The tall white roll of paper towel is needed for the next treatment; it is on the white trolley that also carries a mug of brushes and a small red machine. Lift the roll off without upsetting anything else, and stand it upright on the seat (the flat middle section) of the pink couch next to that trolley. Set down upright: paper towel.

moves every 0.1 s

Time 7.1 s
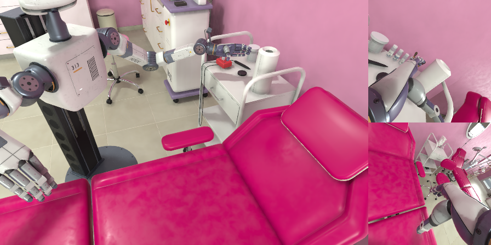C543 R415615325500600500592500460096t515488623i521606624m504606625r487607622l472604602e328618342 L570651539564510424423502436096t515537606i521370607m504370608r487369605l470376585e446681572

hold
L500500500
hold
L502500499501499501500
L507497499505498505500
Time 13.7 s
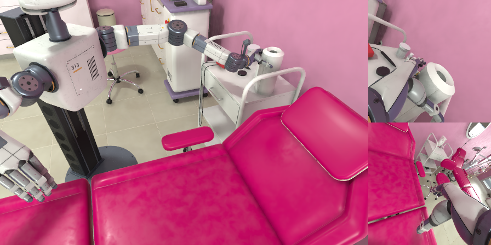C543 R415615325500600500592500460096t515488623i521606624m504606625r487607622l472604602e329618342 L605652530597522494493500400096t515532611i521376612m504375613r487374609l471379588e487625546

L500501500500499499500t500498501i500502501m500501500
Lt500499501i500500501m500501501
Lt500498501i500502502
Lt500501499i500503502m500503502r500505503l501504504
Lt500494505i500513509m500512509r500513509l501511510
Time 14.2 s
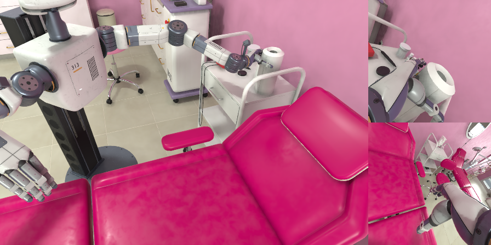C543 R415615325500600500592500460096t515488623i521606624m504606625r487607622l472604602e328618342 L605652530597522494494500400096t515530612i521378614m504376614r488376611l471380590e488625546

Lt500490507r500513509l501511510
Li500513508m500512508r500512508l500511509
Lt500494503i500514505m500513505r500513504l500509506
Lt500495502i500514503m500513503r500513502l500512507
Lt500494503i500502500m500511501r500511500l500510505
